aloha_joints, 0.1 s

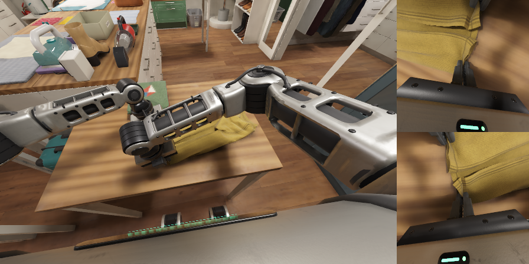R joints 76 -5 -104 96 65 -89 93, 321 78 819, 19 -11 -98, 21 -97 15, 4. L joints 65 35 -82 93 79 -79 -111, 434 104 816, -9 -18 -98, -22 96 -16, 4. Torso joints 404. Base. Head -8 55. Camera 111 -10 1266, 57 -8 -82, -14 -99 0
[1.140, 0.603, -1.429, 1.626, 1.385, -1.376, -1.936, 0.04, 1.321, -0.087, -1.809, 1.682, 1.142, -1.549, 1.617, 0.04, 0.404, 0.000, 0.000, 0.000, -0.137, 0.959]

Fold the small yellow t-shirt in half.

[1.149, 0.609, -1.425, 1.633, 1.394, -1.392, -1.935, 0.00, 1.333, -0.090, -1.802, 1.687, 1.153, -1.551, 1.621, 0.06, 0.404, 0.000, 0.000, 0.000, -0.137, 0.958]
